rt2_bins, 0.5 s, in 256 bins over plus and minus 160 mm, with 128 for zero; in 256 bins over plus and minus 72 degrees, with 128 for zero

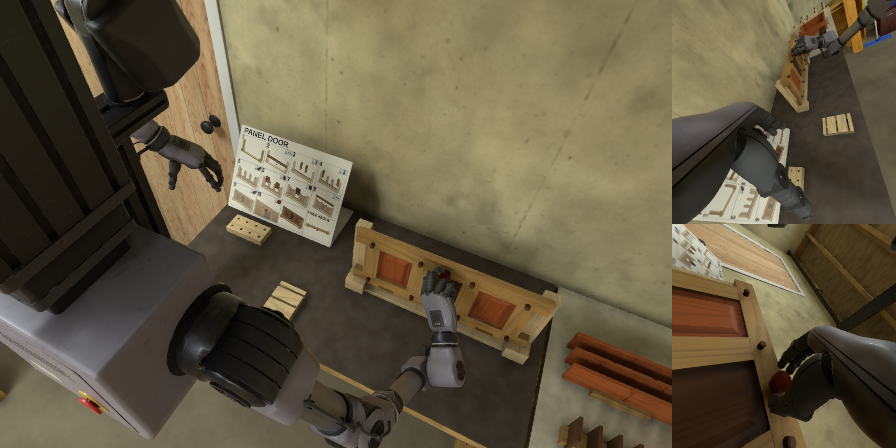R 562 -397 232, 100 -2 0, 2 72 70, 39, tips 15 20 124, 23 74 125, 5 74 125, -11 40 66, -27 38 60. L 440 260 374, 0 1 -100, -50 87 1, 96, tips 15 12 123, 26 -105 124, 5 -106 125, -16 -106 122, -40 -102 103. Base. Camera -133 -411 1141, 60 28 -74, 45 -89 2

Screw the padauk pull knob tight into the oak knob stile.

0 128 127 127 19 129 127 150 128 128 128 128 128 128 128 128 128 128 128 128 128 128 128 128 128 128 128 128 128 0 128 128 128 128 128 128 128 128 128 128 128 128 128 128 128 128 128 128
